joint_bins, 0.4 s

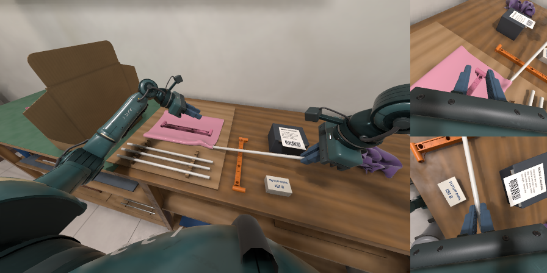R joints 104 60 -96 123 -91 75 -20, 428 -195 123, 27 16 -95, 96 -13 25, 9. L joints 46 38 -26 87 -92 74 -41, 581 180 115, 36 -74 -57, -90 -43 0, 30. Torso joints 257. Base. Head 15 42. Camera 110 21 431, 72 19 -67, 26 -97 0

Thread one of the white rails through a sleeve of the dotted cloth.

126 128 128 128 127 125 128 0 128 128 128 128 128 128 128 70 128 128 128 128 128 128
